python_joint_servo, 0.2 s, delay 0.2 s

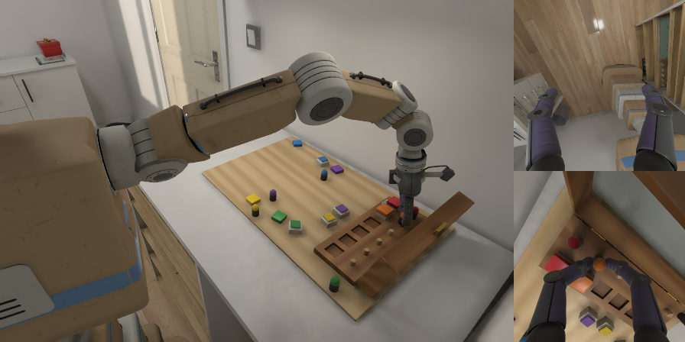R joints 39 120 -102 56 -44 41 -94, -100 -810 56, -11 -13 -98, -78 63 0, 14, tips 0 -15 145, 0 15 146. L joints 143 9 -147 68 -73 62 -139, 453 279 249, 0 0 -100, 0 -100 0, 126, tips 0 75 146, 0 -74 147. Torso joints 465. Base. Camera -452 -269 577, 75 -32 -58, -40 -92 -1
right.servo_j([0.681, 2.089, -1.777, 0.980, -0.769, 0.709, -1.649])
right.gripper.move(0.014)
right.move_thumb(0.000, -0.015, 0.145)
right.move_index(0.000, 0.015, 0.146)
left.servo_j([2.497, 0.163, -2.560, 1.190, -1.282, 1.084, -2.422])
left.gripper.move(0.126)
left.move_thumb(0.000, 0.075, 0.146)
left.move_index(0.000, -0.074, 0.147)
torso.move(0.465)
base.move(0.000, 0.000, 0.000)

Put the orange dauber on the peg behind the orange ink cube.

right.servo_j([0.703, 2.076, -1.799, 0.975, -0.758, 0.698, -1.643])
right.gripper.move(0.000)
right.move_thumb(0.000, -0.011, 0.144)
right.move_index(0.000, 0.009, 0.144)
